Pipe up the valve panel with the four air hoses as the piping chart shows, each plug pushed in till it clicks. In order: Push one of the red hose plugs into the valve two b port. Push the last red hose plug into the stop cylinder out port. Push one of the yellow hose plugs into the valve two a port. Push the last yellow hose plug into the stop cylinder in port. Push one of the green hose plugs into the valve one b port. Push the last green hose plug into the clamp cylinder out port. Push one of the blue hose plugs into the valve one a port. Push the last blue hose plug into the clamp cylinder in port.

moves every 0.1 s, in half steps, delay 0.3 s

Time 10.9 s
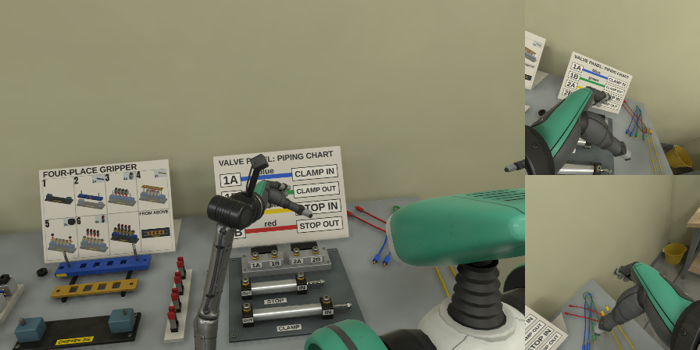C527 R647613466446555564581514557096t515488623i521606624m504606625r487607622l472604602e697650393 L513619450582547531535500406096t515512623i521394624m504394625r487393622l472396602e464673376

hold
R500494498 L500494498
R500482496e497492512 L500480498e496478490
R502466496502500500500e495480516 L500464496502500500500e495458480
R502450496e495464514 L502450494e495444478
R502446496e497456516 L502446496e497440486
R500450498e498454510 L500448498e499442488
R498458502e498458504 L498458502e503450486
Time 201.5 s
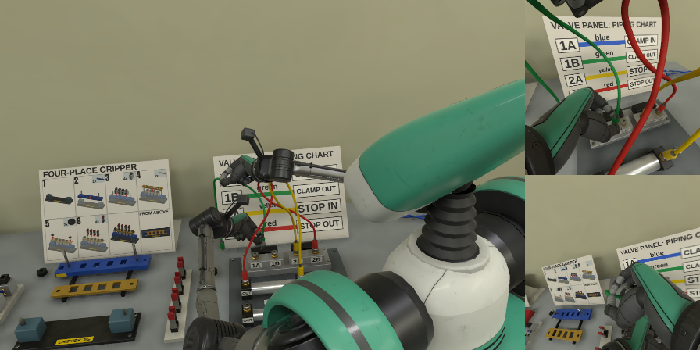C527 R467626492416553509511501599000t518535607i519551608m507544566r490542558l478540553e586625463 L493672489561579503506500400002t517466624i516443625m507455563r489457556l478458551e473650380

R500506500t500505497i501496497l501501500 L512508503
L506504499t500493498
Rm500500501r500499501l500500501
R501500498
hold
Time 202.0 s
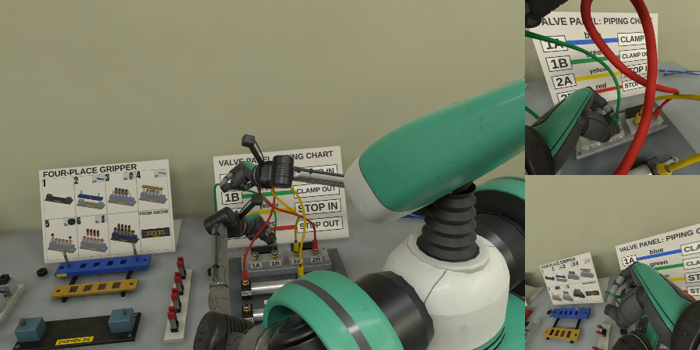C527 R467629492416553509511501599000t518535607i519551608m507544565r490543558l479541553e587627463 L499675491561579503506500400004t516467625i516441626m507455563r489457556l478458551e476651382

Rt500505498
L500498500
hold
hold
L500502500509500494500
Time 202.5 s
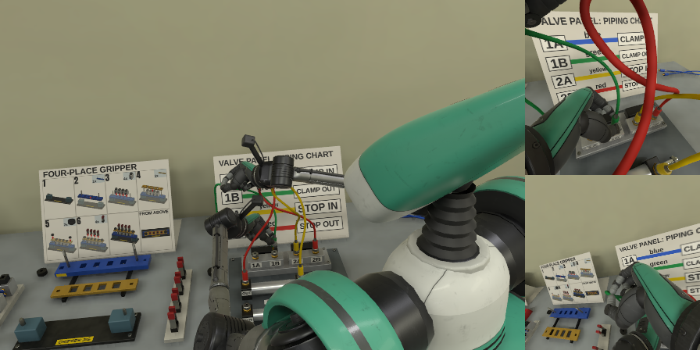C527 R467629492416553509511501599000t518535607i519551608m507544566r490542559l478541553e587627463 L499675491561579503506500400003t516467624i516441626m507455563r489457556l478458551e476651382

L497504501517500485500
L494508498523500479500
L494508498524500478500
L497510498517500485500t499492498i502510497
L500508500t499493498
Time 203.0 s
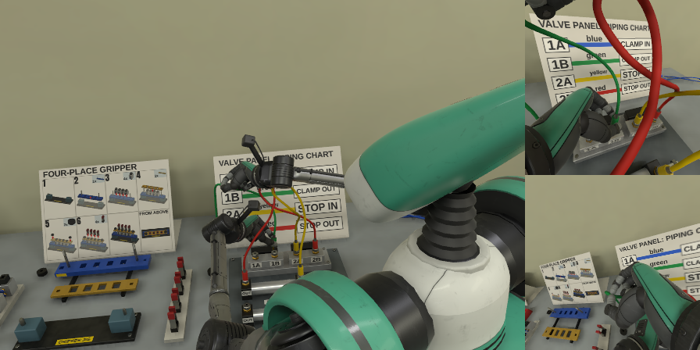C527 R467629492416553509511501599000t518535607i519551608m507544566r490542559l478541553e587627463 L499675491566574509506507400003t516467624i516441626m507455563r489457556l478458551e476653380

hold
Li501509497
hold
hold
hold
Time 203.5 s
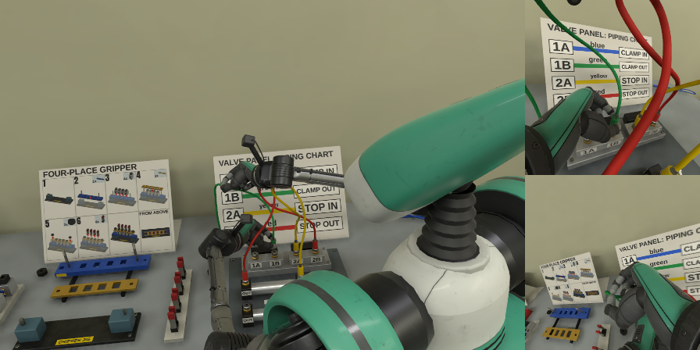C527 R467629492416553509511501599000t518535607i519551608m507544566r490542559l478541553e587627463 L498677492573567516507516402003t515467624i516442626m507455563r489457556l478458551e479657377

hold
L501498498501500496500
L501498498501500491500
L501498498501500491500
hold
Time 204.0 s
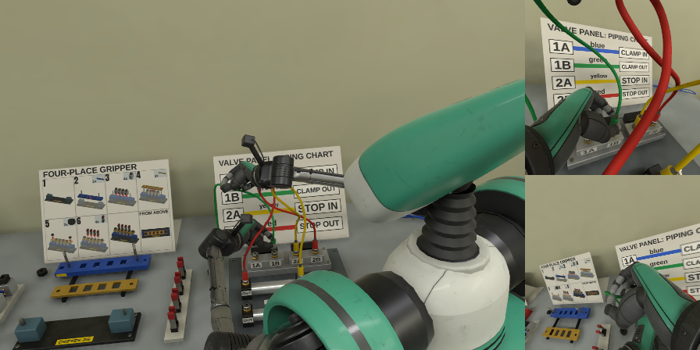C527 R467629492416553509511501599000t518535607i519551608m507544566r490542559l478541553e587627463 L498677492573567516507516402004t514467624i516442626m507455563r489457556l478458551e479657377

L502504501
L502508501
L500510500
L500508500
hold
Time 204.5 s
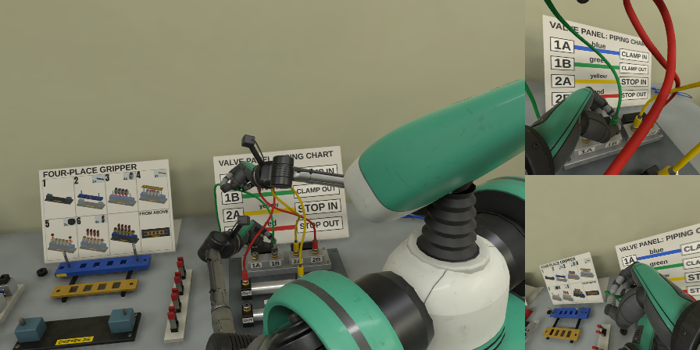C527 R467629492416553509511501599000t518535607i519551608m507544566r490542559l478541553e587627463 L499678492576563516508516402003t514467624i516442626m507455563r489457556l478458551e479657377

hold
L500502500
hold
hold
hold
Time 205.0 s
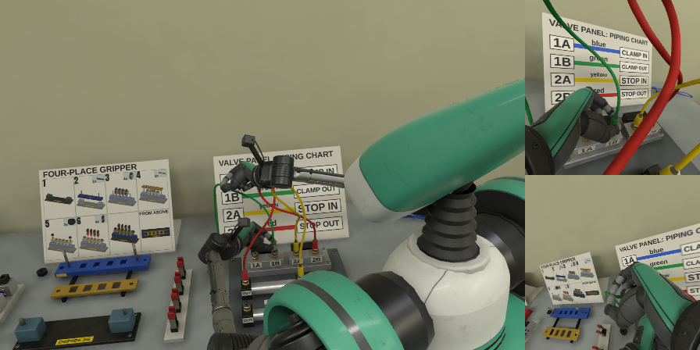C527 R467629492416553509511501599000t518535607i519551608m507544566r490542559l478541553e587627463 L499679492576563517508516402003t515467624i516442626m507455563r489457556l478458551e480657378

Lt501491498
Lt502489497i502510496
L501502498t502486496i503514495
L504504498t501487496i502514495
L503504499t500492498i501509497m500500499
